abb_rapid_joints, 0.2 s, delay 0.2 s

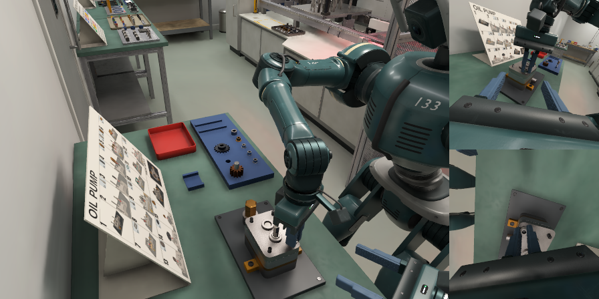R joints 103 -5 -101 74 -74 82 137, 441 102 106, 0 1 -100, 88 48 1, 12. L joints 63 92 -88 123 8 32 -119, 395 220 138, 45 -88 -13, -89 -45 -1, 75. Torso joints 369. Base. Camera 725 447 631, -29 -76 -57, -93 37 -2
T_ROB_R: MoveAbsJ [102.6,-4.6,-100.7,73.7,-74.4,82.0,137.2], vmax, fine, tool0;
T_ROB_R: g_MoveTo 12.4;
T_ROB_L: MoveAbsJ [63.0,91.9,-88.3,122.7,7.8,31.7,-119.3], vmax, fine, tool0;
T_ROB_L: g_MoveTo 75.0;
Set_torso [369.2];
Set_base [0.0,0.0,0.0];

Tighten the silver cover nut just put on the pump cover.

T_ROB_R: MoveAbsJ [103.3,-4.8,-101.6,73.9,-73.8,81.3,149.8], vmax, fine, tool0;
T_ROB_R: g_MoveTo 27.4;
Set_base [0.1,0.1,0.0];
